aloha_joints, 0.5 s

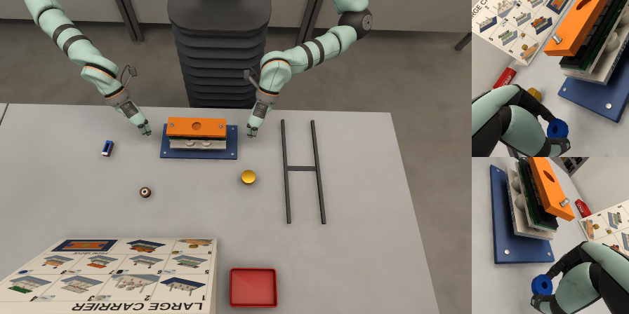R joints 23 58 -49 106 62 -47 20, 409 -224 47, 1 -1 -100, 76 65 0, 12, tips 13 22 104, 13 57 105, 5 36 58. L joints 24 36 -50 109 38 -76 65, 409 109 51, 0 0 -100, -94 34 0, 13, tips 13 -21 104, 13 -56 105, 6 -37 57. Torso joints 397. Base. Camera 814 41 792, -39 2 -92, -1 100 3
[0.418, 0.630, -0.878, 1.902, 0.657, -1.327, 1.130, 0.16, 0.013, -0.021, 0.104, 0.013, -0.056, 0.105, 0.006, -0.037, 0.057, 0.399, 1.006, -0.856, 1.844, 1.075, -0.818, 0.347, 0.15, 0.013, 0.022, 0.104, 0.013, 0.057, 0.105, 0.005, 0.036, 0.058, 0.397, 0.000, 0.000, 0.000]

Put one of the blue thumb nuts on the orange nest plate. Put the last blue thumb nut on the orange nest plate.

[0.604, 0.533, -0.814, 2.034, 0.925, -1.769, 1.347, 0.00, 0.014, -0.032, 0.102, 0.014, -0.044, 0.102, 0.006, -0.038, 0.054, 0.633, 1.125, -0.868, 1.952, 1.565, -0.977, 0.057, 0.00, 0.014, 0.030, 0.102, 0.014, 0.048, 0.103, 0.005, 0.037, 0.053, 0.397, 0.000, 0.000, 0.000]
